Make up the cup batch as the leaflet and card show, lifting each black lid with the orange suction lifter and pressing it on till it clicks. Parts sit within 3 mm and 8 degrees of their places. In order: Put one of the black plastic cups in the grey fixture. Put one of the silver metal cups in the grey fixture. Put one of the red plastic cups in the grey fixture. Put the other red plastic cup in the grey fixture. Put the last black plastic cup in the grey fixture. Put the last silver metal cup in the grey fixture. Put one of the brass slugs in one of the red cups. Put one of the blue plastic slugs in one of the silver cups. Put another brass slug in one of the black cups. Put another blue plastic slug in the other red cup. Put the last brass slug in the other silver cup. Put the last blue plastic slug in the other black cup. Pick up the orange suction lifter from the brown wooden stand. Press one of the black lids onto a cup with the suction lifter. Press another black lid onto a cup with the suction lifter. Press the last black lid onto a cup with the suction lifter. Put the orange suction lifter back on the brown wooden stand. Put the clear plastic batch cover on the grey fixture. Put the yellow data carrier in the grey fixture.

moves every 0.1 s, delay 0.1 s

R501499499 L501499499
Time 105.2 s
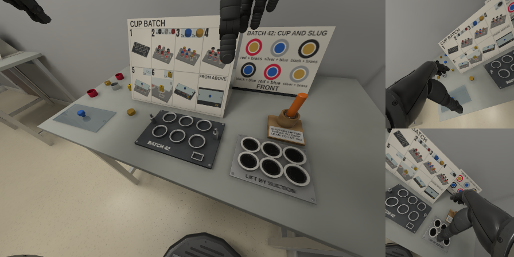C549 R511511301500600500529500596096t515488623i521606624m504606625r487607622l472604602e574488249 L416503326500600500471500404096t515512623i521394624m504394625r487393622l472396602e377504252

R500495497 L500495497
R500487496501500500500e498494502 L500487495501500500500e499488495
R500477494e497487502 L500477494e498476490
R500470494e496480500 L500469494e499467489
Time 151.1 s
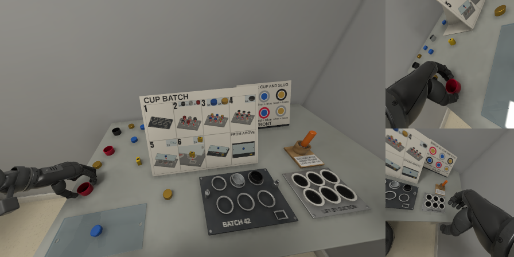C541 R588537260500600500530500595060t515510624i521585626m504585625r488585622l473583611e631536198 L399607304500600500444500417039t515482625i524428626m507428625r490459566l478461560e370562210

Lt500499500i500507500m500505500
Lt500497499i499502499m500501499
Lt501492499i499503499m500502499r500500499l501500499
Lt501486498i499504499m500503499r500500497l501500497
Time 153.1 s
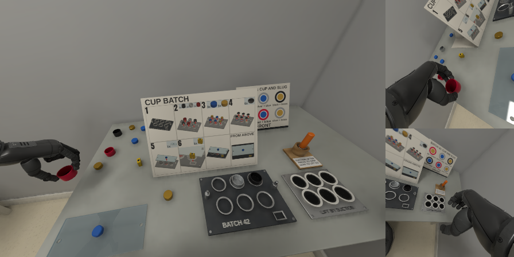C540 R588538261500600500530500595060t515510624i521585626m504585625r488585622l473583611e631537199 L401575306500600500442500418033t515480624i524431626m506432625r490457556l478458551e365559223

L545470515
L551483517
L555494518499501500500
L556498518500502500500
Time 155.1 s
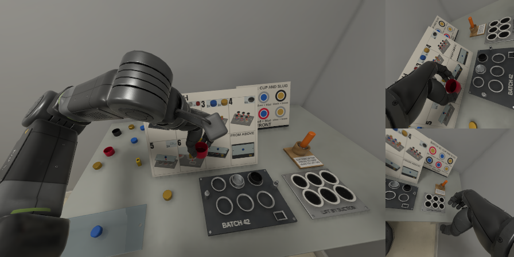C540 R588538260500600500530500595060t515510624i521585626m504585625r488585622l473583611e630536198 L507564306500600500434500425033t514480624i524432626m506432625r490457556l478458551e425538320

L548503471500501499500
L547509472500502499500
L542520475e552499500
L534533480500502499500e542508499
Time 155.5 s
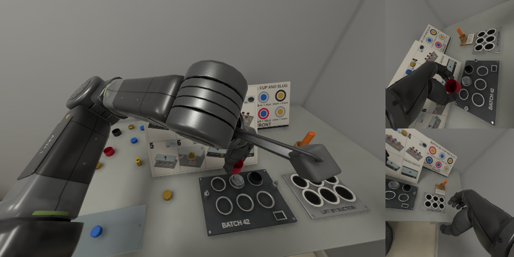C540 R588538260500600500530500595060t515510624i521585626m504585625r488585622l473583611e630536198 L527567294500600500433500426033t514480624i524432626m506432625r490457556l478458551e449534321

L523545486e529519501
L511552492500502500500
L503551496
L499544499500501499500
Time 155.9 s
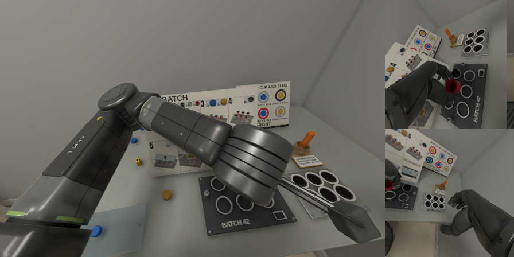C541 R588538260500600500530500595060t515510624i521585626m504585625r488585622l473583611e630536198 L535585289499600500431499427033t514480624i524432626m506432625r490457556l478458551e457544322

L499535500
L499525500
L499516499
L498508499
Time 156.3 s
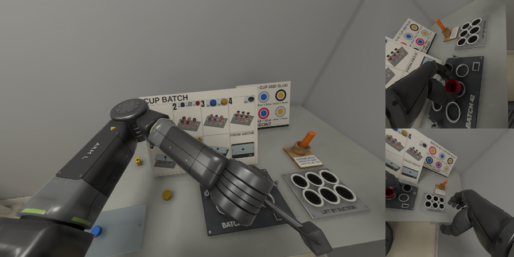C541 R588538260500600500530500595060t515510624i521585626m504585625r488585622l473583611e630536198 L536599289500600500431500428033t514480624i524432626m506432625r490457556l478458551e457551323

hold
L499500500
hold
L499499500
hold
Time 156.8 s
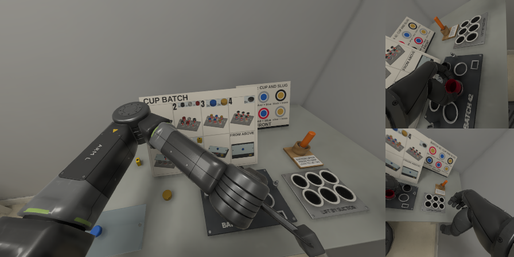C541 R588538260500600500530500595060t515510624i521585626m504585625r488585622l473583611e630536198 L535600289500600500431500428033t514480624i524432626m506432625r490457556l478458551e457552323

Lt502486498i498508498m501505499
hold
L498499499
L497499498
hold
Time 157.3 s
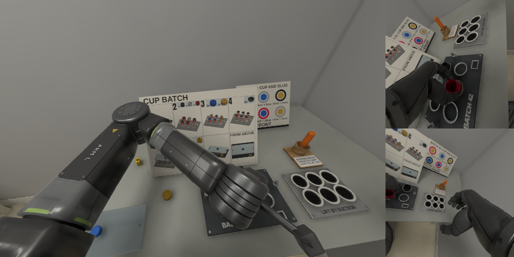C541 R588538260500600500530500595060t515510624i521585626m504585625r488585622l473583611e630536198 L535600289500600500431500428034t514480625i523431626m507431626r490457556l478458551e457552323

hold
L499499500
hold
Lt502484497i499509498m500506498
L500500501t503475493i499513496m499510496r500500501l501501501
L501501503t504469491i498516495m499513495
L500503503r499500500
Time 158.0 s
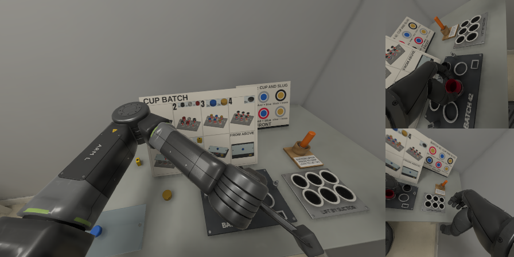C541 R588538260500600500530500595060t515510624i521585626m504585625r488585622l473583611e630536198 L535601289500600500431500428032t514479624i524432626m506432625r490457557l479459552e456552323

L499504502m500513495r500500499l500499499
L499506500
L499506499e501501499
L499507499e501500499
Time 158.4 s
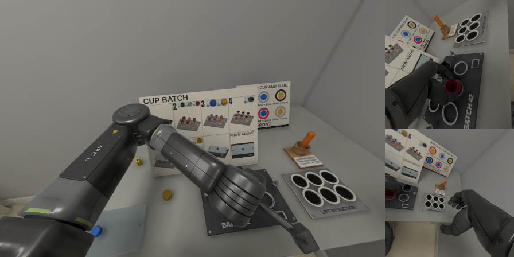C540 R588538260500600500530500595060t515510624i521585626m504585625r488585622l473583611e630536198 L535603290500600500431500428032t515480625i524432625m506433625r490457556l478458551e456554323

L500507500e501502500
L500506501
hold
hold
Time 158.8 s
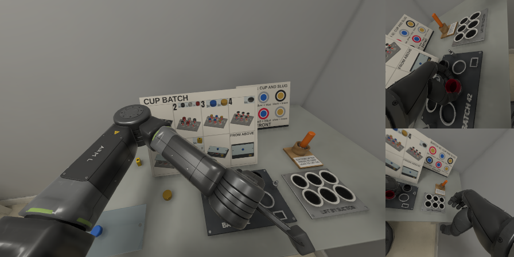C540 R588538260500600500530500595060t515510624i521585626m504585625r488585622l473583611e630536198 L535605290500600500431500428032t515480625i524432625m506433624r490457556l478458551e456554323

hold
Lt501482496i499509498m500506498
L499499501t500498500i500501500m500501500
Lt500501500i500499500m500499500
Lt500501500i500498500m500498500
L499499500t500501500i500498500m500498500
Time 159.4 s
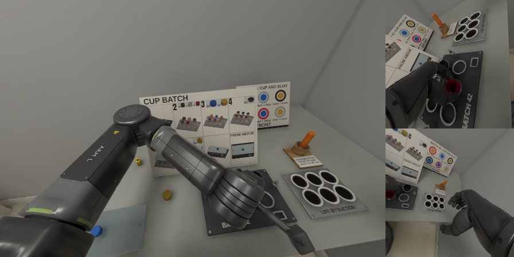C540 R588538260500600500530500595060t515510624i521585626m504585625r488585622l473583611e630536198 L535605290500600500431500428036t515483625i524431625m506432625r490457556l478458551e456554323

Lt500501500i500497500m500497500
Lt500505499i500492500m500492500r500502502l500501501
Lt500511499i500487500m500486501r500502506l501502505
Lt500508500i500489500r500500505l500502504
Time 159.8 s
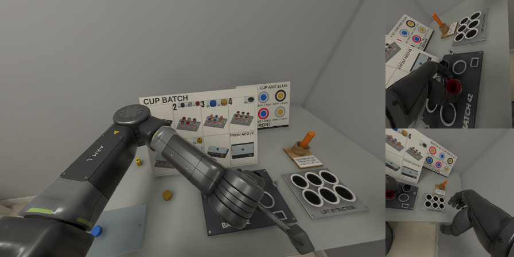C540 R588538260500600500530500595060t515510624i521585626m504585625r488585622l473583611e630536198 L535605290500600500431500428045t515486625i524425626m506426625r490459557l478459551e456554323

Lt500503500r500500503l501502504
Lr500500502l501502503
L499494499m500499500r500500502l501501503
L499487499r500500502
